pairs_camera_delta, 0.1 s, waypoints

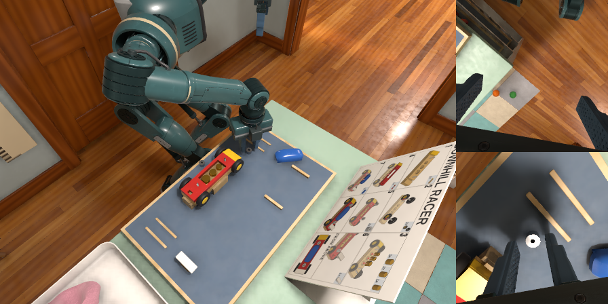R 63 -19 881, 0 59 81, 94 -27 19, 31. L 105 -402 894, 0 59 81, 20 -79 58, 110. Base. Camera 758, 0 -59 -81

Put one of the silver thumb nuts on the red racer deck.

R: position x=+0 y=+8 z=+11 | L: position x=+0 y=+0 z=+0 | base forward=+0 left=+0 turn_left=+0.0
